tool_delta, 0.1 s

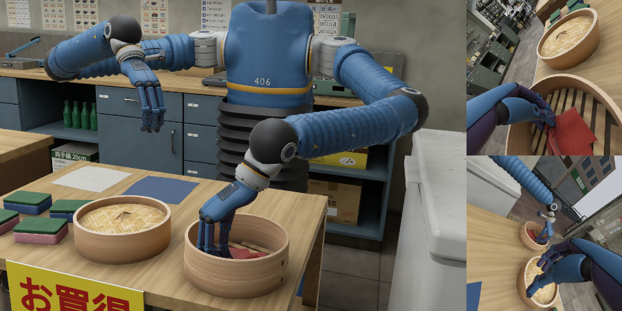R -188 261 1063, 4 100 -8, 52 -9 -85, 40, tips 14 14 144, 23 69 142, 6 69 142, -10 69 137. L 2 442 788, 10 99 3, 94 -10 32, 0, tips 15 -39 143, 23 -47 142, 5 -50 143, -11 -44 138. Camera 1229, 1 30 96, 100 -3 0

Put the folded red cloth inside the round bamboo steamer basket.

R500500500t500500500i500500500m500500500r500500500 L500500500505500500500t500502500i500499500m501501499r500494500
